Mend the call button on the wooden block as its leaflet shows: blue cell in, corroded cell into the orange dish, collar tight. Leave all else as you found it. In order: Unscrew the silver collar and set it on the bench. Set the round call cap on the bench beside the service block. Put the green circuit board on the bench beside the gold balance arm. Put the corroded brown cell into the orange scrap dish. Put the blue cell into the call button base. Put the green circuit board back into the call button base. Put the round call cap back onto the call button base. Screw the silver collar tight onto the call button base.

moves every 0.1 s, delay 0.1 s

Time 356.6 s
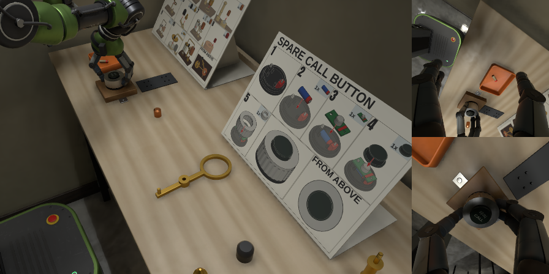C543 R434659480500600499598499478050t500466645i512533646m488533646e406578406 L393641517500600501561500579126t500575645i512426647m488426647e310585456

R499500500501533500500
R499500500501533500500
R499500500501533500500
R499500500500533500500
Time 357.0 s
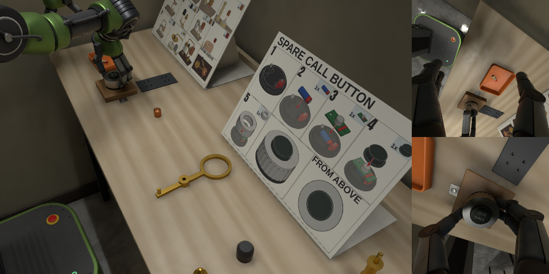C543 R434659480500600499584500446050t500466645i512533646m488533646e403581401 L393641517500600501561500579126t500575645i512426647m488426647e310585456

R499500500500532500500
R500500500500532499500
R500500501501530499500
R500500501501529499500
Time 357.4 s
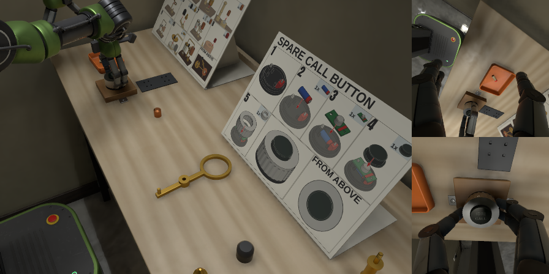C543 R434659480499600499557500418050t500466645i512533646m488533646e399583395 L393641517500600501561500579126t500575645i512426647m488426647e310585456

R500500500501527499500
R500500500500526499500
R500500500500523500500
R500500500500521500500
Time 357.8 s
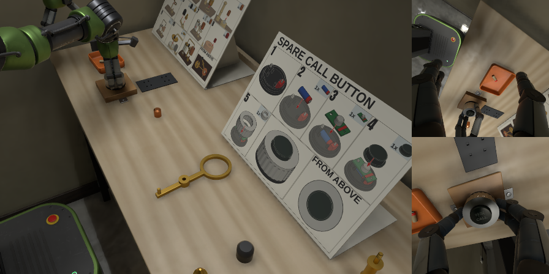C543 R434659480499600499523500403050t500466645i512533646m488533646e395585390 L393641517500600501561500579126t500575645i512426647m488426647e310585456

R500500500501519500500
R500500500500516499500
R500500501500513499500
R500500501500510499500
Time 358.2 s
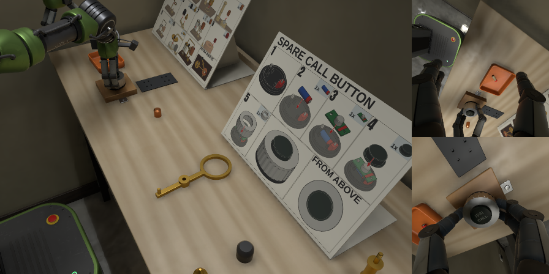C543 R434659480499600500501500400050t500466645i512533646m488533646e393585389 L393641517500600501561500579126t500575645i512426647m488426647e310585456

R500500500500508499500
R500500500500505499500
hold
hold
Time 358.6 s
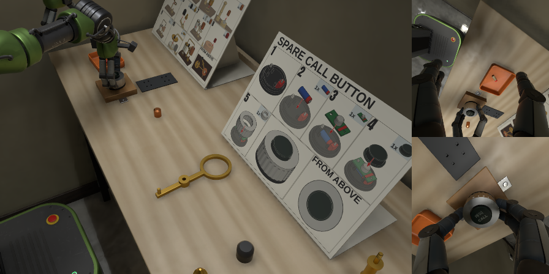C543 R434659480499600500492500400050t500466645i512533646m488533646e393585388 L393641517500600501561500579126t500575645i512426647m488426647e310585456

hold
R499499499500500500500
hold
hold
hold
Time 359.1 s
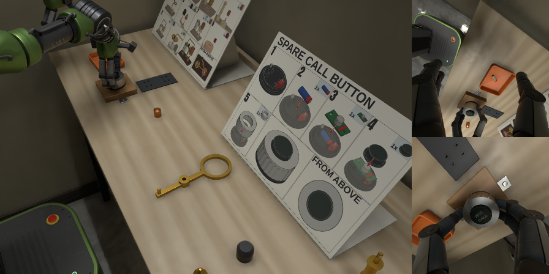C543 R434659480499600500491500400050t500466645i512533646m488533646e393585388 L394641517500600501561500579126t500575645i512426647m488426647e310585456

R499499499500500500500
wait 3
Rt500522494i500482496m500482496
Rt500511498i500491499m500491499
Rt500499500i500500501m500500501
Rt500498500i500501500m500501500
Rt500497500i500502500m500502500
Rt500497500i500503499m500503499
Rt500495500i500505499m500505499
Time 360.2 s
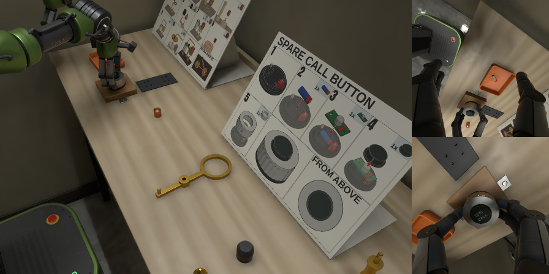C543 R434659480499600500490500400056t500463645i512536647m488536647e393585388 L393641517500600501561500579126t500575645i512426647m488426647e310585456

Ri500504500m500505500
Rm500503500
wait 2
R500500499500499500500
R500500500500497499500
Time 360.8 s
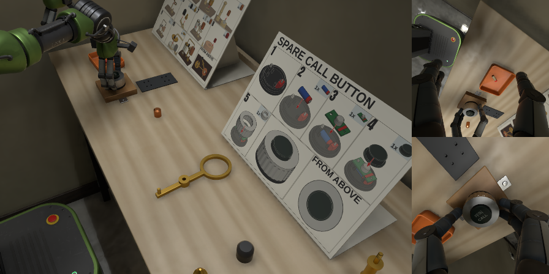C543 R434659480499600500491500400065t500459645i512541646m488540646e392585388 L393641517500600501561500579126t500575645i512426647m488426647e310585456

R500500500500493499500
R499499500500488500500
R499499499500483500500
R499499499500478500500
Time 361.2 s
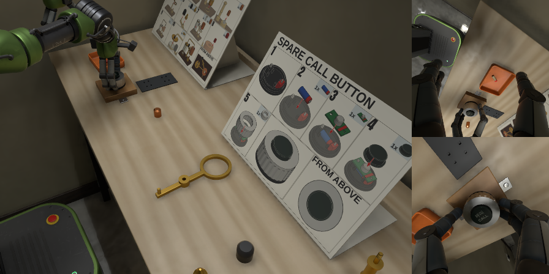C543 R434659480499600499498499400065t500459645i512541646m488540646e393585389 L393641517500600501561500579126t500575645i512426647m488426647e310585456

R499500499500474500500
R499500499501470500500
R500499500501466500500
R500499499500462500500
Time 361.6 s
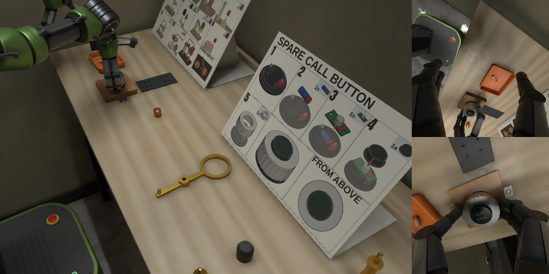C543 R434659480500600499527499404065t500459645i512541646m488540646e395585391 L393641517500600501561500579126t500575645i512426647m488426647e310585456

R500499499500459500500
R500499499500457501500
R499499499500456501500
R499499499500455501500
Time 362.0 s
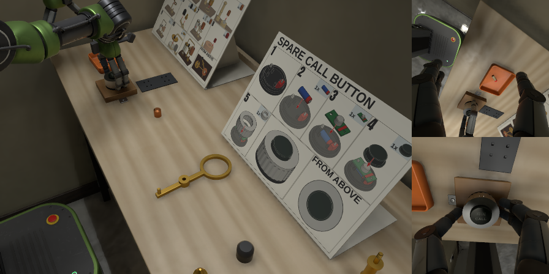C543 R434659480500600500568499427065t500459645i512541646m488540646e400583397 L393641517500600501561500579126t500575645i512426647m488426647e310585456

R499499499500455500500
R500499499500455500500
R499499499499455500500
R499499499499455500500
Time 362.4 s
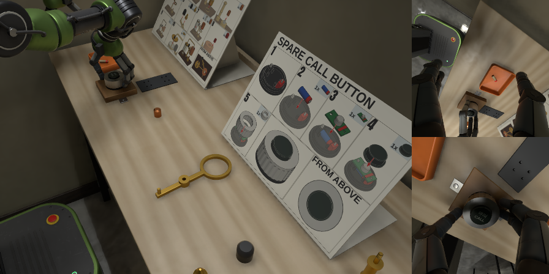C543 R434659480501600500596499473065t500459645i512541646m488540646e405579405 L393641517500600501561500579126t500575645i512426647m488426647e310585456

R499499499499455500500
R499499499500455500500
R499499499500455500500
R499498499499455500500
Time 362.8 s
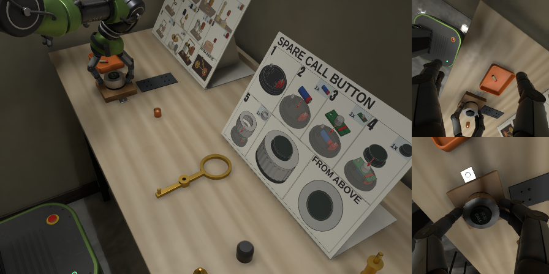C543 R434660480501600500596499527065t500459645i512541646m488540646e409574415 L393641517500600501561500579126t500575645i512426647m488426647e310585456

R500498499499455500500
R499499499499455500500
R500499498500455500500
R500499499500455500500
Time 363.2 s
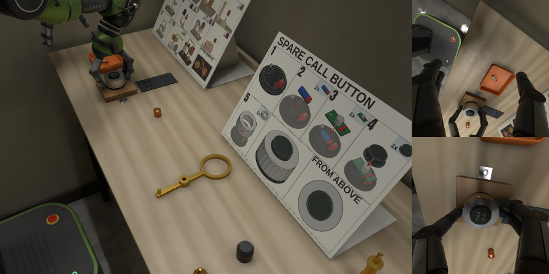C543 R434659480501600500568499573065t500459645i512541646m488540646e410569422 L393641517500600501561500579126t500575645i512426647m488426647e310585456

R500499498500455500500
R499498499500455499500
R499499499500455499500
R499499499499455499500
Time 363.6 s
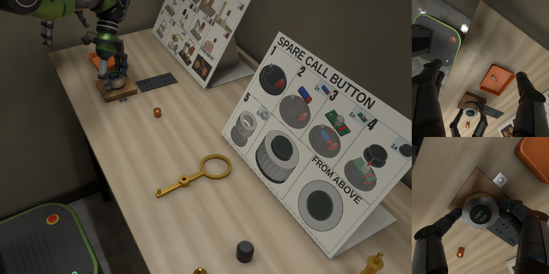C543 R434659480500600501520499598065t500459645i512541646m488540646e406569424 L393641517500600501561500579126t500575645i512426647m488426647e310585456

R500499499499455500500
R500499499499455500500
R500499499500455500500
R500500499500455499500
